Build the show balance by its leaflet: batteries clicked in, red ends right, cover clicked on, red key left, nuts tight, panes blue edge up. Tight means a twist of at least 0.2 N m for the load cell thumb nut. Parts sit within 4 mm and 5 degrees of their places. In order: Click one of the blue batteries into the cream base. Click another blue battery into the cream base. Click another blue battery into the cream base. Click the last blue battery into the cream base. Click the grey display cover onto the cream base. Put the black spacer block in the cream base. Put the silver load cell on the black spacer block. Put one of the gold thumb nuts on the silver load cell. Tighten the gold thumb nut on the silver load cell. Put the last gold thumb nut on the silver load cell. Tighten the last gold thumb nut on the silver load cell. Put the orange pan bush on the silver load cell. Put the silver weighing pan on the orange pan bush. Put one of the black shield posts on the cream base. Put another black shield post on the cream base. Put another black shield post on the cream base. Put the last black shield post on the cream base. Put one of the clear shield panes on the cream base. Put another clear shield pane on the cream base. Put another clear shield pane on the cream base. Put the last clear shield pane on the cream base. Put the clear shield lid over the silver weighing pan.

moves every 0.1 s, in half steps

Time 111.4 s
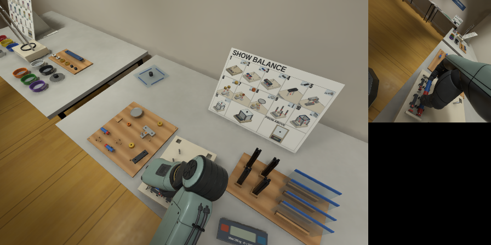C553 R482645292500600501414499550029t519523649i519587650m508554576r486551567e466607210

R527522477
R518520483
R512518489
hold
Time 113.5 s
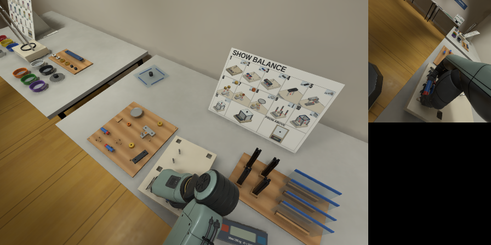C553 R487652288500600500413500550029t519522649i519587650m508554576r486551567e466608208

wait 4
R497500501t501507499i501494499
Rt500502500i500498500
Rt500499500i500501500
hold
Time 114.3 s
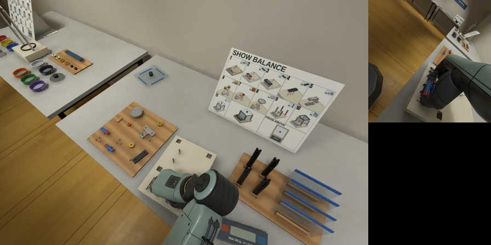C553 R487652288500600500413500550031t519521649i519587650m508554576r486551567e466608208

Ri500502500
Rt500500499i500503500
Rt500498500i500505500
Rt500495500i500510500m500499504r500499503
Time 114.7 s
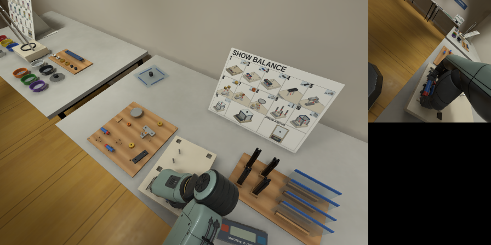C553 R487652288500600500413500550032t519519648i520587650m508554576r486551567e466608208

Ri500511500m500498508r500497507
Rt500499500i499512500m500498509r500497508
Ri499512501m500499508r500498507
Rt500502500i499506500m500500506r500500505
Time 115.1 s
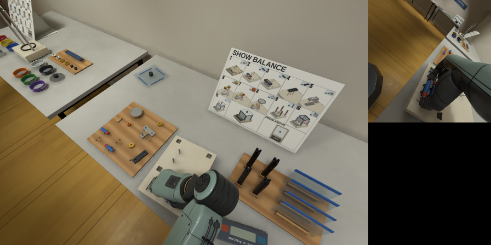C553 R487652288500600500413500550039t519516649i519597650m508552584r486548575e466608208

Ri500497500r500500504
Ri500495500
Rr500500501
Ri500498500m500500501
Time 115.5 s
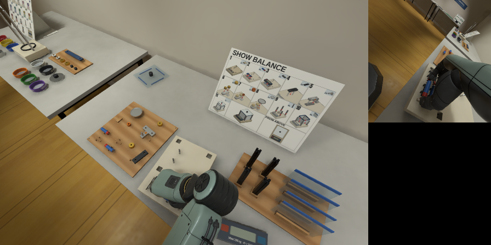C553 R486652288500600500413500550037t519518649i519595650m508552589r486548579e466608208

hold
R500494500
R500488500
R502482501
R502480501
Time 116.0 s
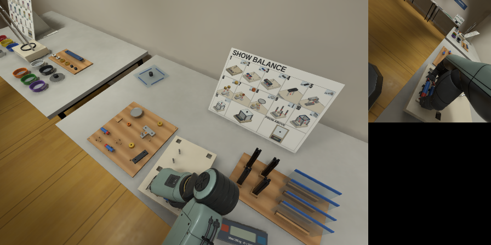C553 R487650288500600500413500550037t519518649i519595650m508552590r486548579e466608208

R500480500
R500484500
hold
hold
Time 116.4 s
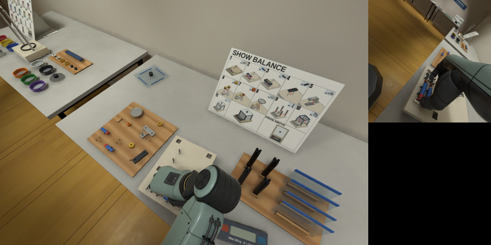C553 R487646288500600500413500550037t519518649i519595650m508552590r486548579e467608209

R500500500
hold
Rt500501500i500498500
Rt500504500i500495500
R502502501t501504500i500495500
Rt501504500i500495500
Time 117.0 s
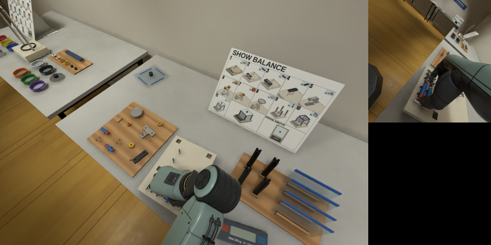C553 R487646288500600500413500550032t519520649i519591650m508552590r486548579e467608209

R502502501t500504500i500495500
R500504500t500504500i500495500
Rt500504500i500495500
R501502498t500504500i500495500
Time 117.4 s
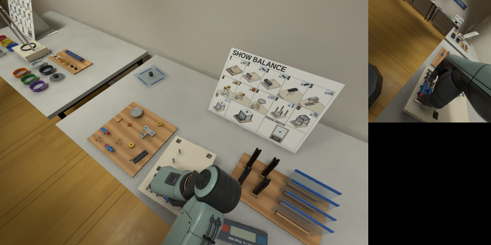C553 R487647288500600500413500550025t519525649i520585650m508552590r486548579e467608209

R503502499t500504500i501495500
R503504499t500504500i501495500
Rt500504500i501495500
R500502500t500505500i500495500
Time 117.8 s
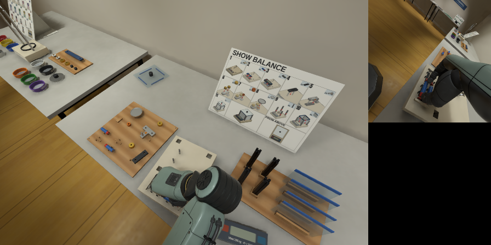C553 R487648288500600500413500550018t520529649i521580650m508552590r486548579e467608209

Rt500505500i500495500
Rt500505500i500495500
Rt500505500i501495500
Rt500505500i501495500
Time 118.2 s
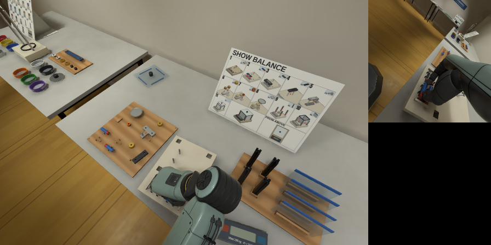C553 R487648288500600500413500550009t520535649i521574650m508552590r486548579e467608209

R500502500t500505500i501495500
R500504500t500505500i501495500
R500506500t499505500i500495500
R500506500t499505500i500495500
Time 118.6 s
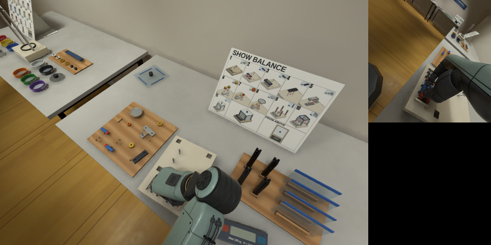C553 R487649288500600500413500550000t520542649i522567650m508552590r486548579e467608209

R500504500t500505500i500495500
R500506500t500505500
R500506500t500505500
R500506500t500502499i500496499
